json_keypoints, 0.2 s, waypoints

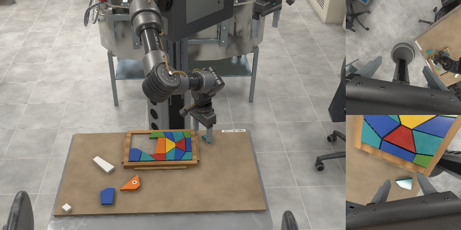R 348 -218 64, 0 0 -100, -100 10 0, 70. L 379 79 437, 0 0 -100, 0 -100 0, 110. Base. Camera 1272 -1156 1172, -60 51 -61, 66 75 -2
{"right": {"points": [347.8, -217.9, 183.6, 392.5, -222.5, 63.6, 303.1, -213.9, 63.6]}, "left": {"points": [379.1, 79.1, 557.5, 379.2, 14.1, 437.5, 379.1, 144.1, 437.5]}, "base": [0.0, 0.0, 0.000]}

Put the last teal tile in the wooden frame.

{"right": {"points": [355.5, -193.5, 178.1, 397.0, -209.9, 58.0, 313.2, -177.6, 58.2]}, "left": {"points": [378.8, 78.8, 557.8, 378.9, 13.8, 437.8, 378.7, 143.8, 437.8]}, "base": [-0.2, -0.1, 0.000]}
